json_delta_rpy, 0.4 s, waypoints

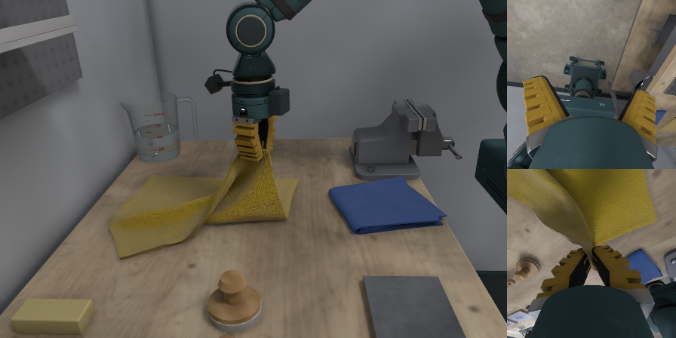R 149 -655 1029, 0 0 -100, -91 42 0, 2. L 465 -9 1142, 0 0 -100, 0 -100 0, 87. Camera 824 -586 1301, -91 -10 -41, -9 99 -5

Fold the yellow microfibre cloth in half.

{"right": {"position": {"x": -24.0, "y": 0.4, "z": -0.1}, "rotation": {"roll": -2.3, "pitch": -2.6, "yaw": -3.9}}}
